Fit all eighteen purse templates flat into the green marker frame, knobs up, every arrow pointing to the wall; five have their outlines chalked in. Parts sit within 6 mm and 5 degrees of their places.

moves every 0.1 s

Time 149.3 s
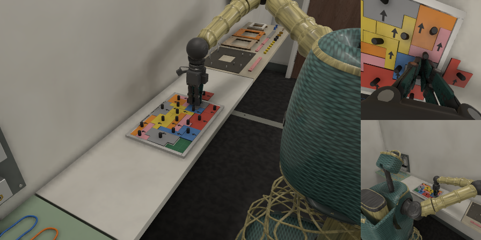C535 R516657515500600500547500588012e594560598

R500500500500500500509
R500500500
hold
R500495499500500500507
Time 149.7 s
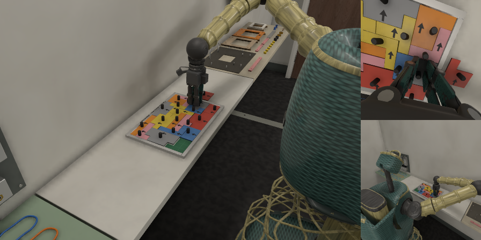C535 R516657515500600500547500588021e594560598

R500487499
R502479505
R505474516
R509478530
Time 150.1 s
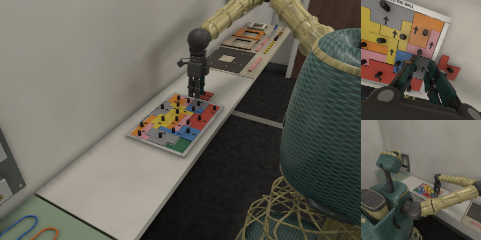C535 R517649518500600500547500588028e600558600

R513490543e543514516
R514502547e543521516
R513511542
R509513529
